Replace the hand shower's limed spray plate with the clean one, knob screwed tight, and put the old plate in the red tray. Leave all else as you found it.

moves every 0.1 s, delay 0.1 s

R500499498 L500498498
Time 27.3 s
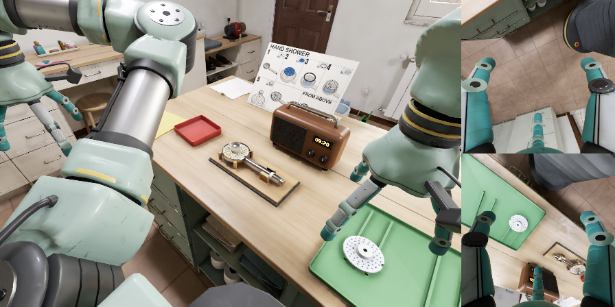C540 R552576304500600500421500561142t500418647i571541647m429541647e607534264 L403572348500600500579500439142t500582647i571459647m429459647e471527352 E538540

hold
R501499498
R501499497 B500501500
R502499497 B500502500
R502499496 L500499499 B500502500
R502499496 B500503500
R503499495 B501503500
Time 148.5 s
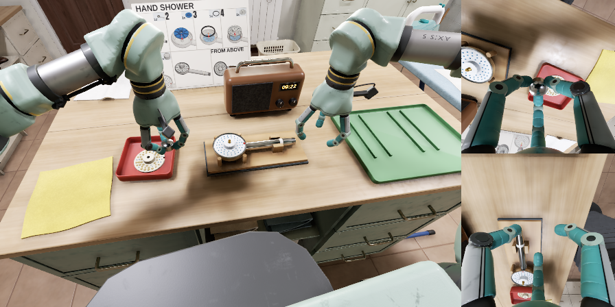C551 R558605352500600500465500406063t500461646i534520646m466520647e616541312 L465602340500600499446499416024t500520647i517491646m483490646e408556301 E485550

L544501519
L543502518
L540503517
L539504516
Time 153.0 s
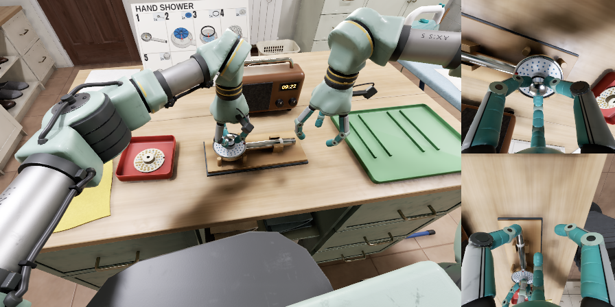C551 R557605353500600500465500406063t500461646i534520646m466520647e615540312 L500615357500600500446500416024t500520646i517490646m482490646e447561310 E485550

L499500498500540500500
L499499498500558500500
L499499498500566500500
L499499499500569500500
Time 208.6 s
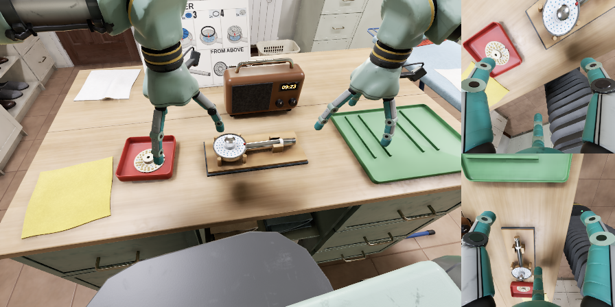C551 R573591348500600500465500406142t500418647i571541646m429541646e625537300 L474584332500600500599500513142t500582646i571459646m429459646e413522297 E485550

R507492496 L473495476
R507492496 L475497477
R505492497 L478498480
R504494497 L484498485
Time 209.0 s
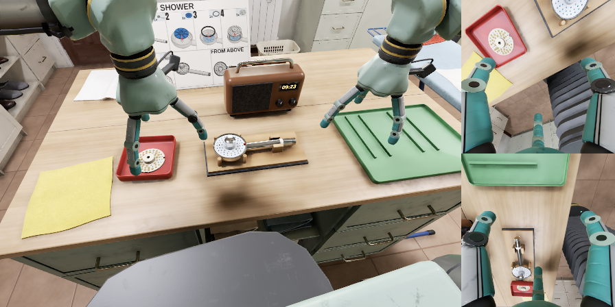C551 R576589348500600500465500406142t500418647i571541646m429541646e626537299 L466583326500600500599500513142t500581646i571459646m429459646e404520292 E485550

hold
hold
hold
hold
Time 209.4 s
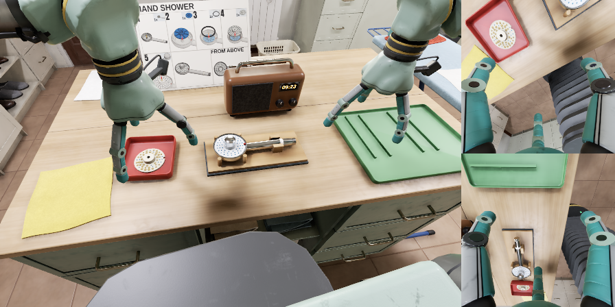C551 R577588348500600500465500406142t500418647i571541646m429541646e627537298 L462583322500600500599500513142t500581646i571459646m429459646e400520290 E485550

hold
L499499498
hold
hold
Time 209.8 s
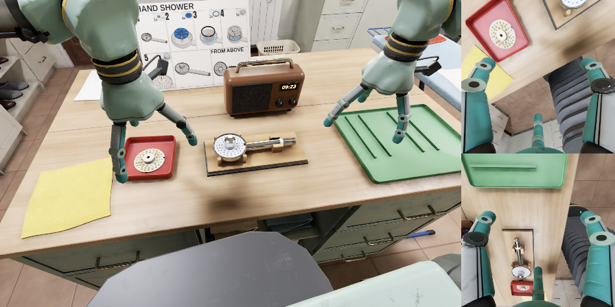C551 R577588347500600500465500406142t500418647i571541646m429541646e627537298 L462583322500600500599500513142t500581646i571459646m429459646e400520289 E485550

hold
hold
hold
hold
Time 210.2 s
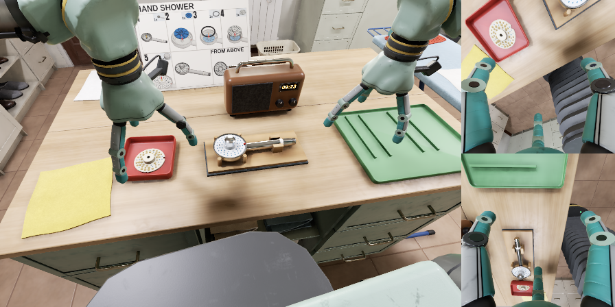C551 R577588347500600500465500406142t500418647i571541646m429541646e627537298 L462583322500600500599500513142t500581646i571459646m429459646e400520289 E485550

done
